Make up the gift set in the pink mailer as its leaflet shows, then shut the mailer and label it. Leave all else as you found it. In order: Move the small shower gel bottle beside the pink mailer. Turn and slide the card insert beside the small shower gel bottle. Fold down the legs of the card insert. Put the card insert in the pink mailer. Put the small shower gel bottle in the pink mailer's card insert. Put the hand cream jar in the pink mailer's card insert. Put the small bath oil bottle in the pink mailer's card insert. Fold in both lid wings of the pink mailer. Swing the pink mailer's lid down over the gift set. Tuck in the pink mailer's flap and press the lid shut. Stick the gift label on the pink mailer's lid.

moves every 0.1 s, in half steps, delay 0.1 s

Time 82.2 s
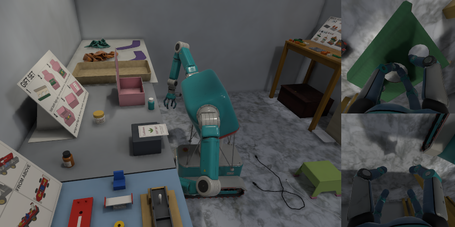C532 R505740666491598480458478412065t500460623i539500624m500539623r460500623e526619694 L496797466493600499517500402073t500534623i505500622m500448624r495500622e552709430

hold
hold
hold
B498500501
B488500505
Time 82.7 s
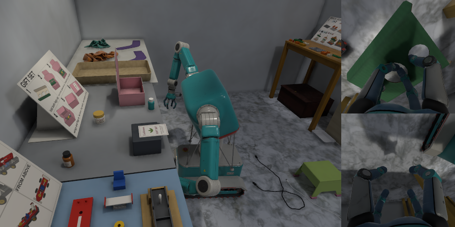C532 R505740666491598480458478412065t500460623i539500624m500539623r460500623e527619694 L496797466493600499517500402073t500534623i505500622m500448624r495500622e553709430

B474500511
B461500518
B451499524
L502498500 B445500528
R500498500 B442500529
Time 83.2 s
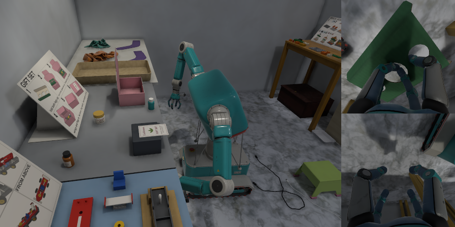C532 R518740664492598479462478410065t500460623i539500624m500539623r460500623e541619694 L519797465493600498522500402073t500534623i505500621m500448624r495500622e581709431

B444500532
L501498498 B452501531
R500498500 B463502527
B477502524
hold
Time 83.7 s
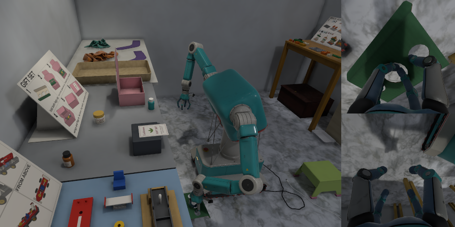C532 R537740663493597479467478408065t500460623i539500624m500539623r460500623e555619694 L550797464493600498528500404073t500534623i505500622m500448624r495500622e610709434

hold
L499498502
L499494502
hold
hold
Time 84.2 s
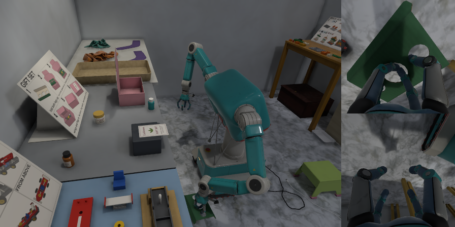C532 R535740661494598479470478407065t500460623i539500624m500539623r460500623e553619692 L553797462493600498530500405073t500534623i505500622m500448624r495500622e614709434

hold
L500496500 B500500500
R500492500 L500492500
R500484500e502490500 L498484500e498488500
R500478500e505484503 L498478500e498478500
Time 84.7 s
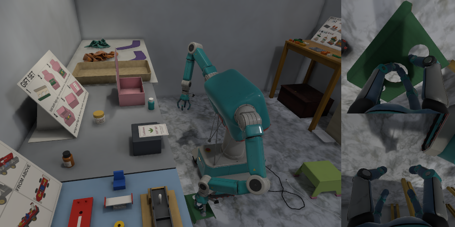C532 R535739661494598479470478407065t500460623i539500624m500539623r460500623e553617691 L553796462493600498530500405073t500534623i505500622m500448624r495500622e614708434

R500472500e508480506 L498470499500500502500e499472502
R500466500500500502500e510474506 L500468500e500468502
R500460500e512468507 L500460500e501462504
R502456500e514464507 L500454500e501458504
R502450500e516458504 L500448500e500454502
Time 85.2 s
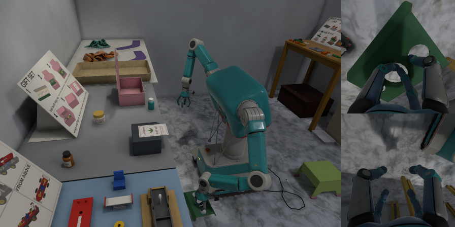C532 R535729661493598479470478407065t500460623i539500624m500539623r460500623e556609693 L552786462492600498530500405073t500534623i505500622m500448624r495500622e614699434

R500442500498500500500e517452502 L500444500e502452500
R500446500e520458507 L500448500e502454500
R502454500e522468513 L500454500e500458502
R502460500e520474515 L502458500e501460504
R502458500e520474515 L500458500e503458503
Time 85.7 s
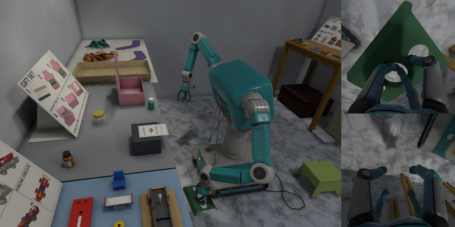C532 R534716661493597478470477407065t500460623i539500624m500539623r460500623e561598695 L552773462493600498530500405073t500534623i505500622m500448624r495500622e614686434

R502456500e520474515 L500456500e501458504
R500454500e520472513 L502454500498500500500e503458503
R500456502e520474513 L502456500e503460505
R502456500e520474513 L500458500e501460504
R502458500e518476514 L500458500e501458504
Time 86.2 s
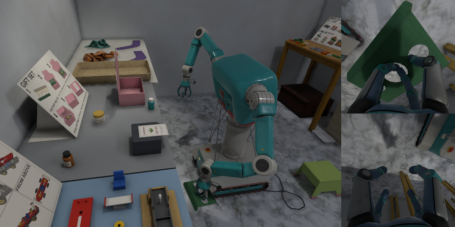C532 R534705661493597478470477407065t500460623i539500624m500539623r460500623e566590698 L552762462492600497531500405073t500534623i505500622m500448624r495500622e615675435

R502454500e518474512 L500454500e501456504
R502456501e520476513 L502456501e503458503
R500458500e518476512 L502458501e503460503
R502458500e515476511 L502458501e501460504
R502458501e515476511 L500456500e501458504
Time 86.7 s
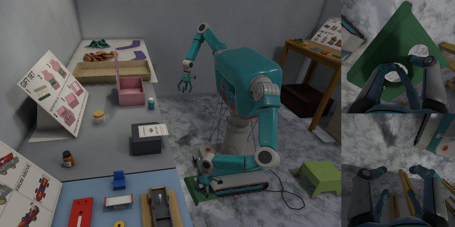C532 R534695661493597478470477407065t500460623i539500624m500539623r460500623e571583701 L552752462492600497530500405073t500534623i505500622m500448624r495500622e615664436

R502458500e515478511 L500458500e501460504
R502458500e513476509 L502458500e501460504
R500456500500500500500e513474509 L502458500e501458504
R502454501e513472509 L500454500e501458504
R500454500e513472509 L500454500e501458504
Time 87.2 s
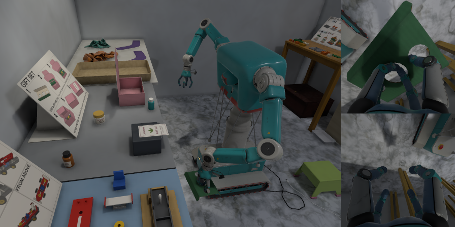C532 R535684661493597478470477407065t500460623i539500624m500539623r460500623e575575703 L552741462492600497530500405073t500534623i505500622m500448624r495500622e615653437

R502458500e513476509 L502458500e501458504
R502456500e512474507 L502456501e501458504
R504456501e510472508 L502456501e501458504
R502456500e510472506 L502456500e501458504
R500454500500500500500e510472506 L502454500e501458504
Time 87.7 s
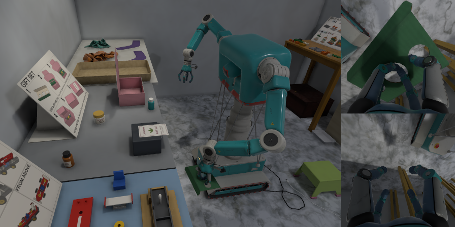C532 R535673661493597478470477407065t500460623i539500624m500539623r460500623e578567705 L552730462492600497530500405073t500534623i505500622m500448624r495500622e616641438

R502454501e510470506 L502454501502500500500e500458502
R502458501e508474506 L502458501e499460504
R502456500e507472504 L502456500e499458504
R502456500e507472504 L502458500e499458504
R502456500500500498500e505470505 L502456500e499458502
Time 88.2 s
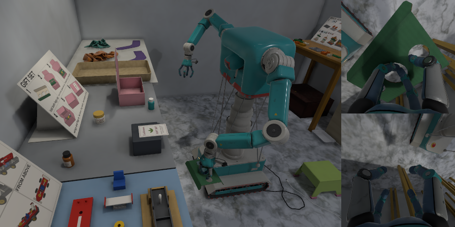C532 R535661661493597479470477407065t500460623i539500624m500539623r460500623e580559707 L553718462493600498530500405073t500534623i505500622m500448624r495500622e616630439

R502456500e505470503 L502456500e499458502
R500456500e505470503 L502456500e499460504
R502458501e507470504 L502458501e499460504
R502456501e507468502 L502456501e499458502
R502456500e505468503 L500456500e499460502
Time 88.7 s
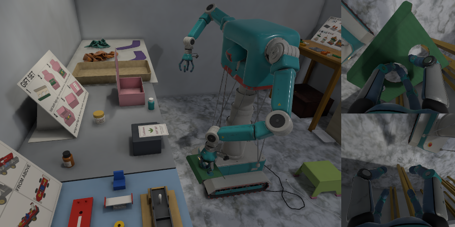C532 R535650661494597478470478407065t500460623i539500624m500539623r460500623e582550708 L553708462493600498530500405073t500534623i505500622m500448624r495500622e617618439

R502458500e505470503 L500458500e499460504
R502464500e503476503 L502464500e498462507
R502468501e503480503 L502468500e496464509
R502476500e503486503 L502476501500500498500e498474507
R502482500 L502482501e497484503
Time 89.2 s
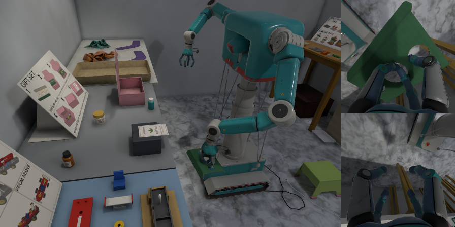C532 R535641661494597478470478407065t500460623i539500624m500539623r460500623e583543708 L553698462493600498530500405073t500534623i505500622m500448624r495500622e616609441

R502488500
hold
hold
hold
R498480478497506495500t500497500i503500500m500503500r497500500 L497468511502500501500
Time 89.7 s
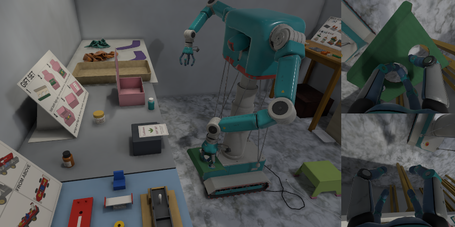C532 R535640661494597478470478407065t500460623i539500624m500539623r460500623e583542708 L553697462494600498530500405073t500534623i505500622m500448624r495500622e616608441

R494464454493514489500t500488500i512500500m500512500r489500500 L491438523507502502500
R491450434490520484500t500481500i520500500m500520500r481500500 L488416532509502502500
R490442422485524481500t500476500i525500500m500525500r475500500 L486404541511502501500
R489436416484526479500t500478500i523500499m500523500r477500500 L486396543511502501500
R488436414484526477500t500485499r485500499 L486396543510502499500
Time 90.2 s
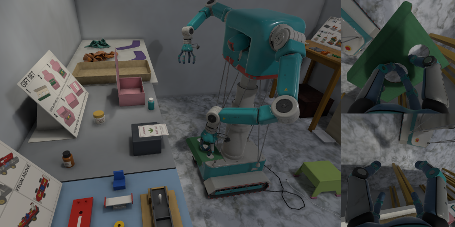C532 R533627644504595469450475417120t500433624i566500624m500566624r434500624e578548708 L550676471492599506529508405073t500534623i505500622m500448624r495500622e616601435

R488436414484526477500 L484396543512504499500
R488436414484528477500 L484394543513504501500
R488436414482528478500t500501500 L484396543513502501500
R488436414482526478500t500501500 L485396545511502501500
R489438416484526479500 L485396545511504501500
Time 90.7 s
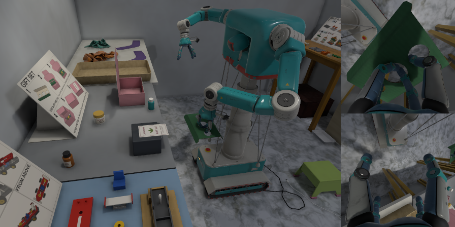C532 R530610620514587453426477437126t500427623i573500623m500573623r428500623e567558703 L545648483491598516526518405073t500534623i505500622m500448624r495500622e609595432

R491438416484528479500 L485396545513504501500
R490438414484528477500 L484402552513502501500
R489438416484528477500 L485410564513502501500
R489438416482528480500 L483424577515504500500
R491436416482528480500e453506462 L481434587515504502500
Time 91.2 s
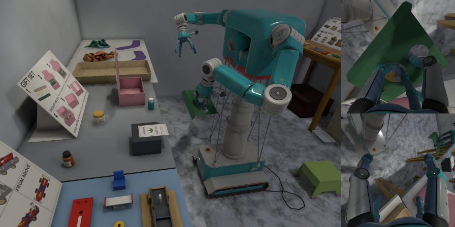C532 R527596599517577439410486458126t500428623i573500623m500573623r428500623e553564693 L541625497491596526523528407073t500534623i505500622m500448624r495500622e596591435

R491438418484526479500 L483442593515504502500
R490440422485524481500 L482444598515504502500
R492452436488520485500 L482446598515504500500
R496466453491514488500 L481446596515504502500
R500480475 L483446595517504502500e442500564
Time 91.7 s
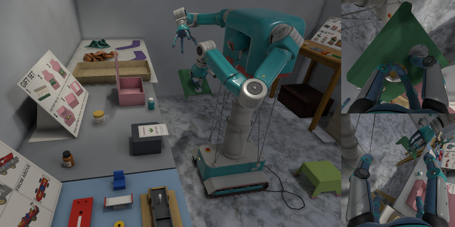C532 R525581578515565426402500479126t500428623i573500623m500573623r428500623e542564683 L535609525491591540519541411073t500534623i505500622m500448624r495500622e578591449

R500490492 L484448591515502502500e449498565
L488456575513502501500
L492466556509502502500
L497482528
L500492508502500501500
